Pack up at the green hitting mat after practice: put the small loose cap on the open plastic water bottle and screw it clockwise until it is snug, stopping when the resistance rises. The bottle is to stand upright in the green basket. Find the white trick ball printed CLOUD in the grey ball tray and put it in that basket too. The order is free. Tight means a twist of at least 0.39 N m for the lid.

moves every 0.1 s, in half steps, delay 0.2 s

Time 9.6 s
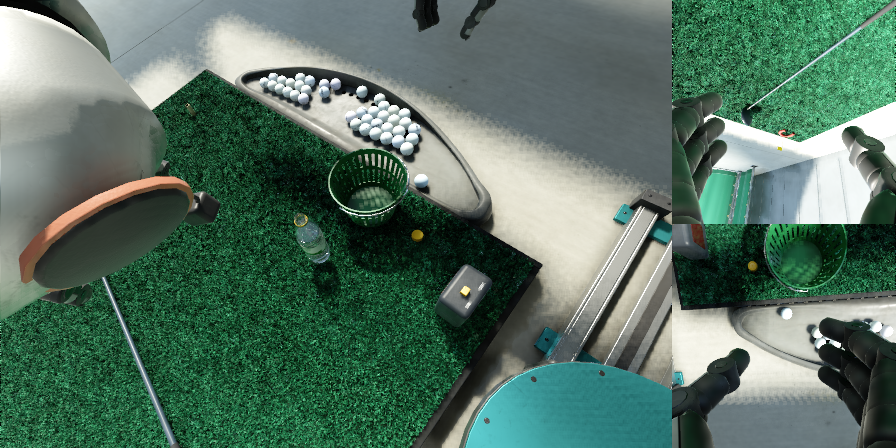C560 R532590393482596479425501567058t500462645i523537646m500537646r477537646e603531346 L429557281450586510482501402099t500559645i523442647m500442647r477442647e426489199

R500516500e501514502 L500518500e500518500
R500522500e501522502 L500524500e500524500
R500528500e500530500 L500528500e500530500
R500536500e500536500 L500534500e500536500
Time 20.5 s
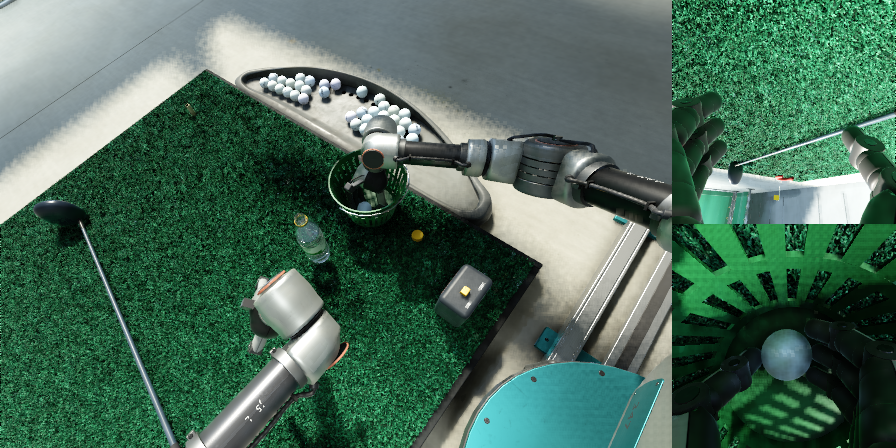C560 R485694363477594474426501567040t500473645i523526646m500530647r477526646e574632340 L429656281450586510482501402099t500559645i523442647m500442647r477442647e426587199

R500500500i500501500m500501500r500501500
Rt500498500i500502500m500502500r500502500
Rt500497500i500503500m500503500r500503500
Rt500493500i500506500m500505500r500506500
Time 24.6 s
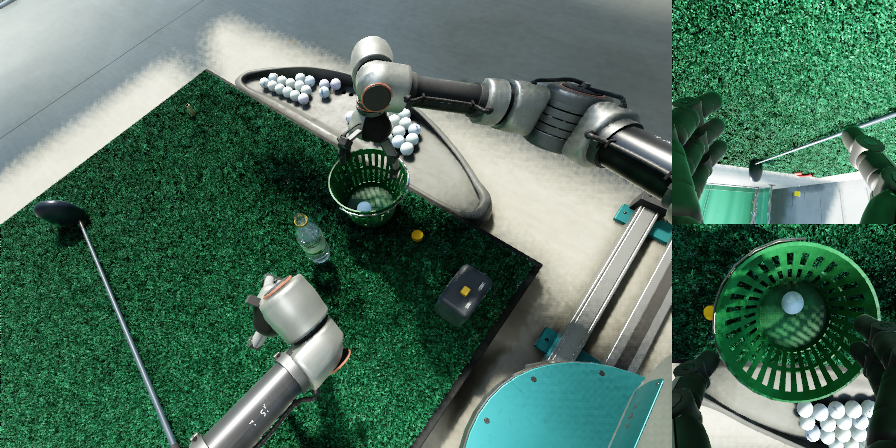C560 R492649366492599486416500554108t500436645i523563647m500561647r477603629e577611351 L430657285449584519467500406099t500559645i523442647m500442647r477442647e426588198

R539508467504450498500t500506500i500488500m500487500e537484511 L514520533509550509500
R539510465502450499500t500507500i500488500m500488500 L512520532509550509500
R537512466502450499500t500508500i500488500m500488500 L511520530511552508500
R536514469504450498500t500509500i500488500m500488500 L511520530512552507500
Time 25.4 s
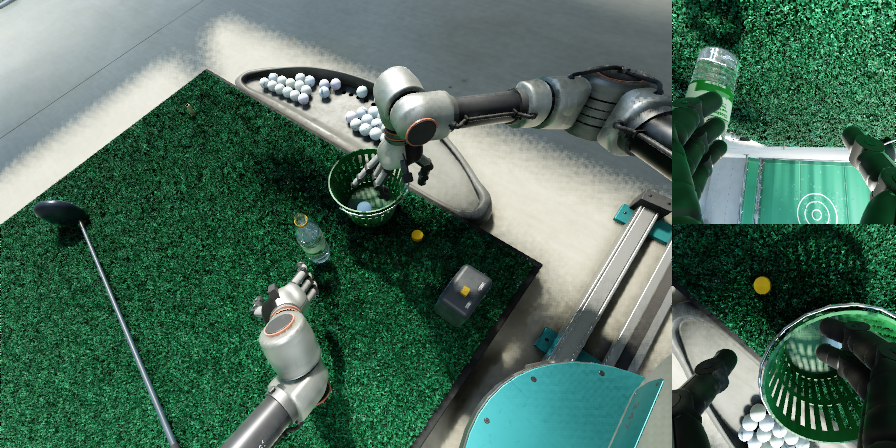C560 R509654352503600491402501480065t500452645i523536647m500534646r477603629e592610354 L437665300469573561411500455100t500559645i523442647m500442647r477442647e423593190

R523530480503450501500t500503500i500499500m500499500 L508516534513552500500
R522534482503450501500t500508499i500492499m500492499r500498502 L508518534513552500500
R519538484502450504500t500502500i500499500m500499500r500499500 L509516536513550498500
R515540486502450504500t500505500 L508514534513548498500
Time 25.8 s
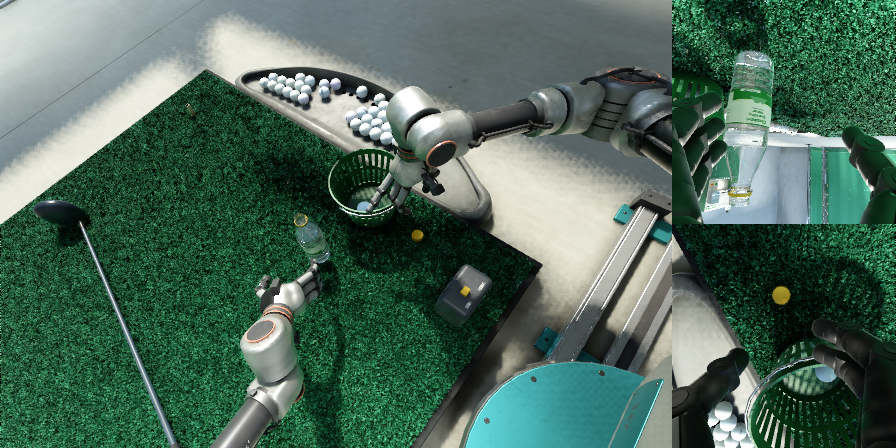C560 R515660347505600495416501445053t500461645i523531647m500532647r477603629e597611353 L440668308494566575400500492100t500559645i523442647m500442647r477442647e423597188

R512546492502452504500i500503500r500501499 L507512528512540496500
R508552494502452504500t500503500r500504496 L504508518507528496500
R506554495502450504500r500504496 L501502511504516498500
R506550495502452504500
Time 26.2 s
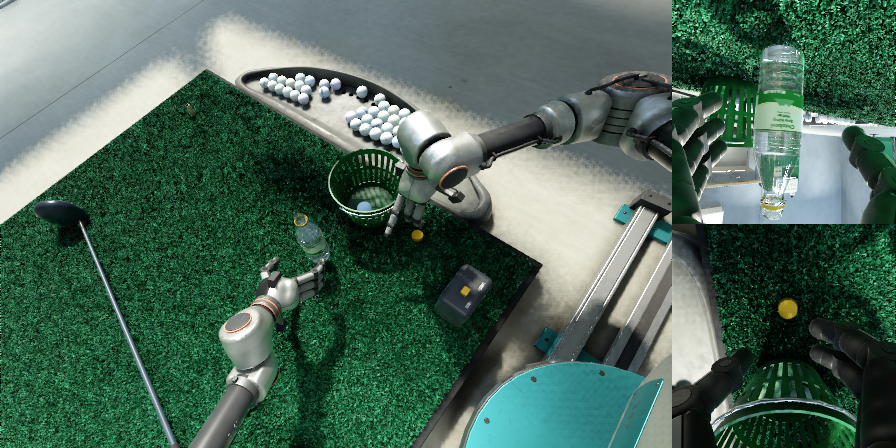C560 R518667345504600498439501420047t500465645i523529647m500530646r477599632e602614352 L443671314519560578403500523100t500559645i523442647m500442647r477442647e425601192

R504540496502462504500r500502498
R503528496502472504500
R501516497501484502500r500502498
hold
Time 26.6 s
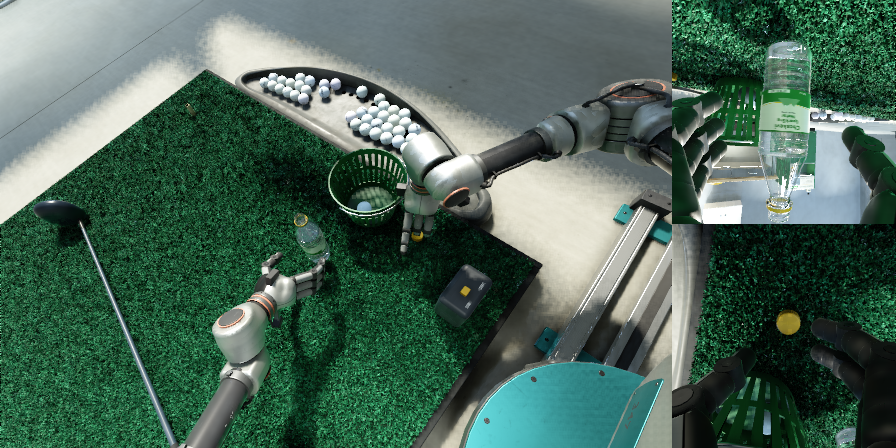C560 R519680344501600501474501403046t500467645i523531646m500531646r477599632e604617351 L444672316528558577406501533100t500559645i523442647m500442647r477442647e426601195

hold
hold
R500512500500494500500r500503498 L505510515t500494500i500504500m500504500r500504500
R497526499500486500500 L510520529i500507500m500507500r500507500
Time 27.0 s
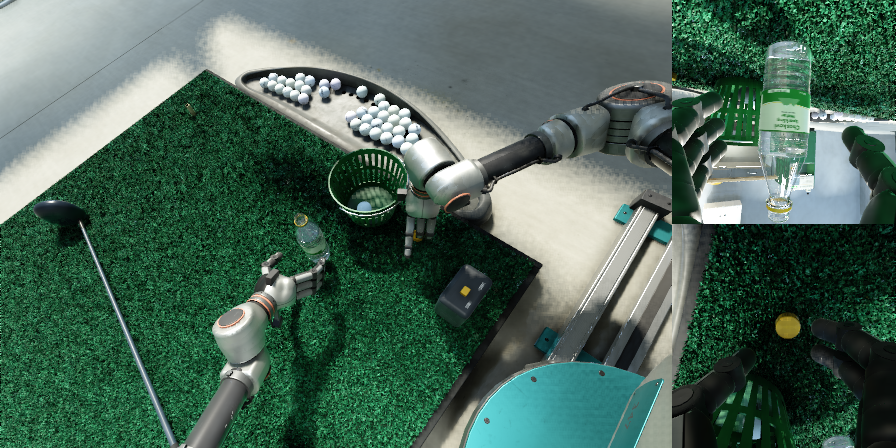C560 R519682343501600501481501402046t500467645i523531646m500531646r477598633e604617351 L444672316528558577406501533100t500559645i523442647m500442647r477442647e426601195

R494540496500476500500r500504496 L514528542i500504500m500504500r500504500
R492548497500470500500r500503497 L516528550i500505500m500505500r500505500
R494552496500476500500 L519526551i500505500m500505500r500505500
R496550497501484502500t500503500i500498500m500497500 L516518546503498501500t500498500
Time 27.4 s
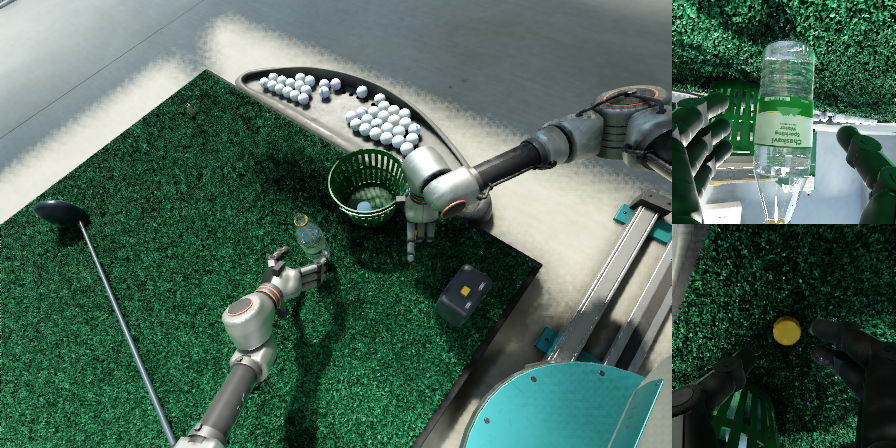C560 R518688343501600501495501400046t500467645i523531646m500531646r477600631e603619350 L446676323528558577406501533089t500554645i523447647m500447647r477447647e429605200

R496538497501490502500t500509500i500492500m500492500 L512512537t500497500i500505500m500505500r500505500
R499526498t500507500i500495500m500495500 L510510524t500496500i500505500m500505500r500505500
R502512499t500510498i500493499m500493499r500498502 L504504512t500496500i500505500m500505500r500505500
Rt500502500i500499500m500499500r500501500 Lt500496500i500505500m500505500r500505500
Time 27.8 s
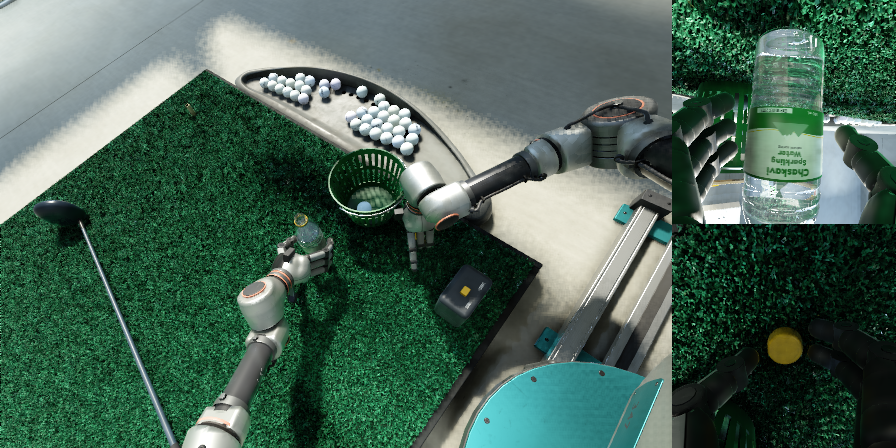C560 R517698343500600501506501400038t500471645i523527646m500526646r477602629e601623348 L449680332527557578406501533082t500553645i523453647m500453647r477453647e435610210

Rt500505500i500496500m500496500 L500500500t500496500i500505500m500505500r500505500
Rt500504501i500496501m500496501 Lt500496500i500505500m500505500r500505500
Rt500504500 Lt500496500i500505500m500505500r500505500
Rt500504499i500498500m500498500 Lt500496500i500505500m500505500r500505500
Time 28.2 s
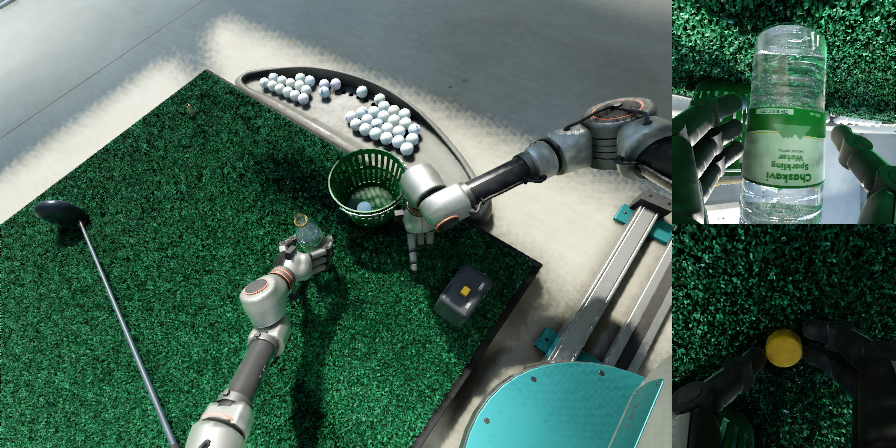C560 R517698342500600501506501400030t500475645i523524646m500523646r477603629e601624348 L450681333527557578406500533074t500549645i523458647m500458647r477458647e437611211

Rt500516494i500490496m500488496r500499501 Lt500496500i500505500m500505500r500505500
Rt500526488i500482493m500480492r500496504 Lt500495500i500505500m500505500r500505500
Rt500523490r500493506 Lt500495500i500505500m500505500r500505500
Rt500520491i500488496m500478492r500492506 Lt500495500i500505500m500499500r500505500
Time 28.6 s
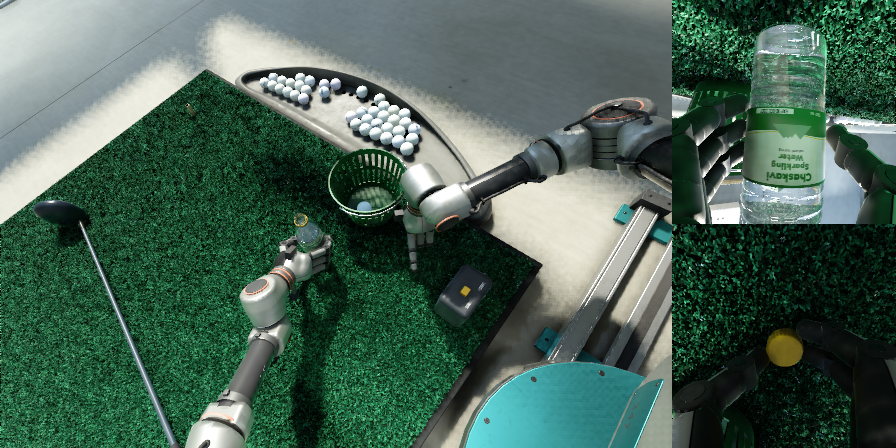C560 R517698342500600501506501400024t500480644i523517645m500522646r477601631e601624348 L450681333527557578405500533064t500545645i523464647m500463647r477464647e437611211

Rt500518493i500491497m500482494r500494505 Lt500499500i500500499m500499500r500505500
Rt500517494i500492498m500483495r500494504 Lt500494499i500503499m500504499r500503499
Rt500515494i500493498m500484495r500494504 Lt500480496i500511498m500512498r500510498
Lt500467491i500518496m500518496r500516496
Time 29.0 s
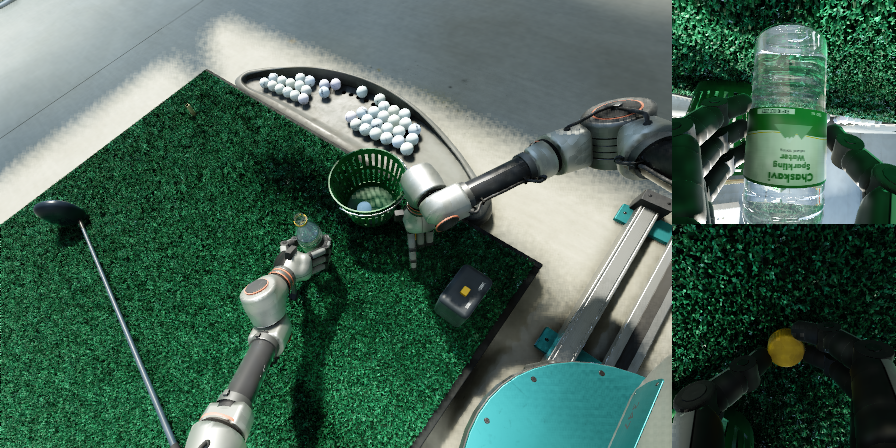C560 R517698342500600501506501400023t500481644i523515644m500522646r477592638e601624348 L450681333527557578405500533061t500542645i523465647m500464647r477467647e437611211

Rt500514495i500494498m500485496r500495503 L498502501t500464489i500520496m500519496r500519495
Rt500513495i500495498m500486496 Lt500464489i500521495m500521495r500520495
Rt500512496 Li500522495r500521495
Rt500511496i500496498m500487496r500497501 Lm500521495
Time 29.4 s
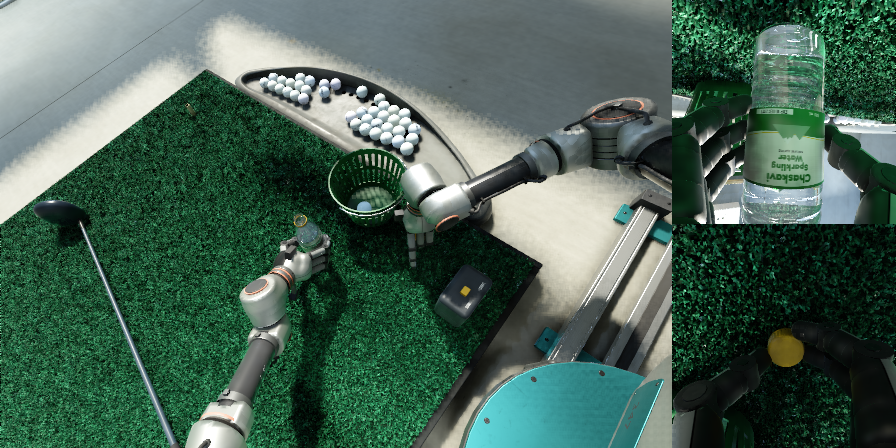C560 R517698342500600501506501400024t500481644i523515645m500522646r477586641e601624348 L449681333527557578405500533054t500538644i523467646m500466646r477469646e437611211

Ri500496499m500487497 Lr500520495
Rm500488497r500497501
R500492500m500487497r500496502e498490505
R500470500500500500500r500495502
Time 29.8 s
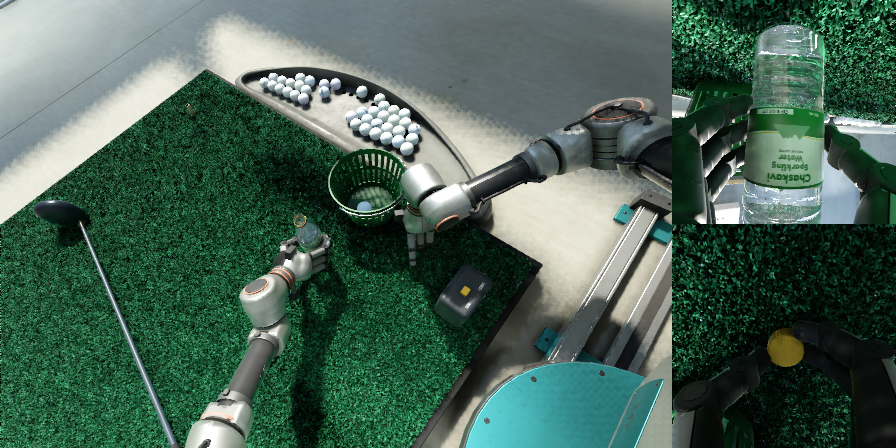C560 R517698342500600501506501400024t500481644i523516645m500522646r477583643e601624348 L449681333527557578405501533053t500538644i523468646m500467646r477469646e437611211

R496442502500498500500t500510496m500485495
R492418502500494500500t500509497i500496499m500486496
R490406498497490499500i500497499
R489400496497486499500t500508497m500487496
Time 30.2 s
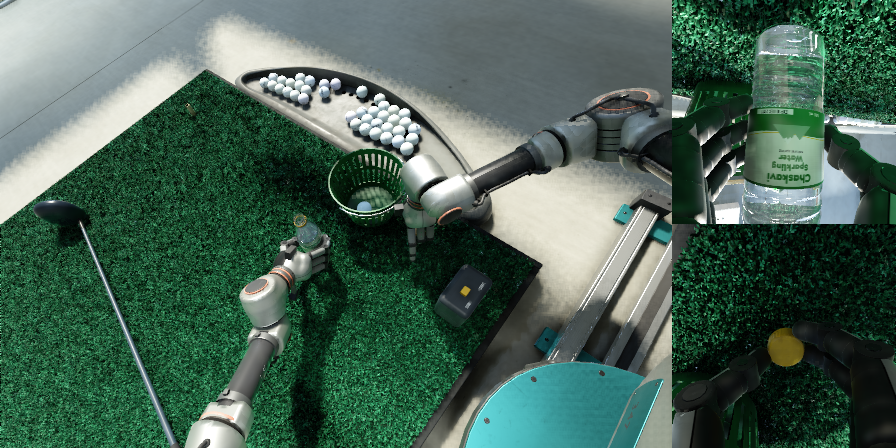C560 R517689343500600501507501400024t500481644i523516645m500522647r477578645e602620350 L449681333527557578405501533053t500538644i523468646m500467646r477469646e437611211

R487400497499484498500i500498499m500488496
R486400498499484498500
R480406496499484498500
R475412495500484500500t500509497i500497499
